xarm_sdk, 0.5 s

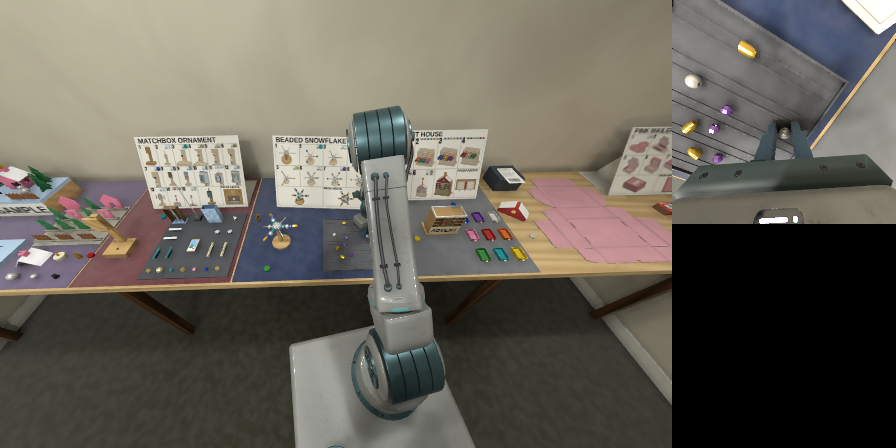R 524 -100 19, 0 -1 -100, 40 -92 1, 20. Base. Camera 0 134 712, 65 -14 -75, -21 -98 0
arm.set_servo_cartesian([524.2, -100.4, 19.2, 179.6, 0.1, 23.8])
arm.set_gripper_position(157)
base.move(0.0, 0.0, 0.0)

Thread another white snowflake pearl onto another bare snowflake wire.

arm.set_servo_cartesian([524.3, -100.4, 20.0, 179.6, 0.1, 23.8])
arm.set_gripper_position(88)
